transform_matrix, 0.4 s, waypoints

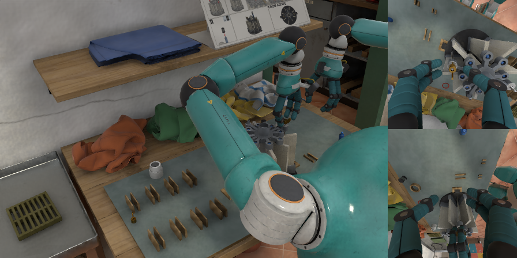R 428 -252 193, 0 26 -97, -100 0 0, 53, tips 0 -36 145, 12 35 146, -12 35 146. L 407 -98 201, 0 0 -100, -33 95 0, 40, tips 0 29 145, 12 -27 146, -12 -28 146. Base. Camera -257 574 753, 74 -41 -53, -51 -86 -6
right matrix: -0.001 -1.000 -0.001 0.428 -0.966 0.001 0.259 -0.252 -0.259 0.001 -0.966 0.193; gripper: 0.053; thumb: 0.000 -0.036 0.145; index: 0.012 0.035 0.146; middle: -0.012 0.035 0.146
left matrix: -0.946 -0.325 0.001 0.407 -0.325 0.946 0.003 -0.098 -0.002 0.002 -1.000 0.201; gripper: 0.040; thumb: 0.000 0.029 0.145; index: 0.012 -0.027 0.146; middle: -0.012 -0.028 0.146
base: 0.000 0.000 0.000

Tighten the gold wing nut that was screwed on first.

right matrix: -0.006 -1.000 -0.001 0.428 -0.966 0.006 0.259 -0.251 -0.259 0.003 -0.966 0.193; gripper: 0.054; index: 0.012 0.036 0.146
left matrix: -0.506 -0.862 -0.001 0.408 -0.862 0.506 0.003 -0.098 -0.002 0.003 -1.000 0.201; thumb: 0.000 0.030 0.145; index: 0.012 -0.028 0.146
